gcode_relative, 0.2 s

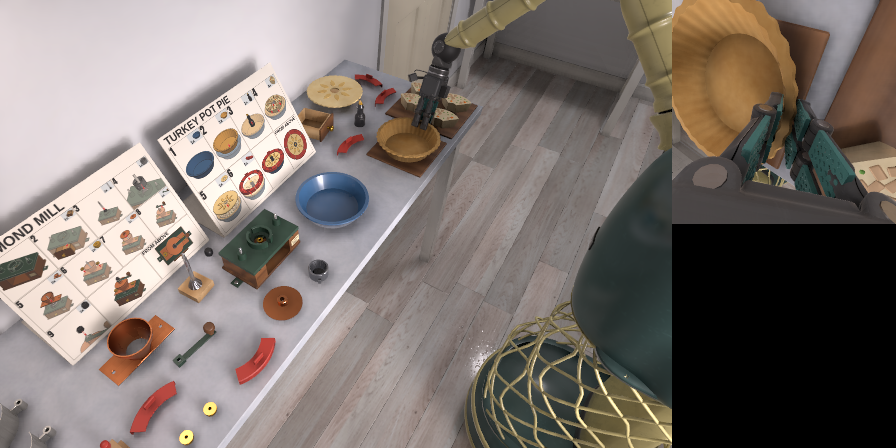R 773 -275 909, 0 43 -90, 0 -90 -43, 14. Base. Camera 314 902 1822, 37 -55 -75, -83 -56 0

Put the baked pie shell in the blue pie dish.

G91 G1 X0.4 Y1.3 Z9.3 A0.0 B0.0 C0.0 S0.0
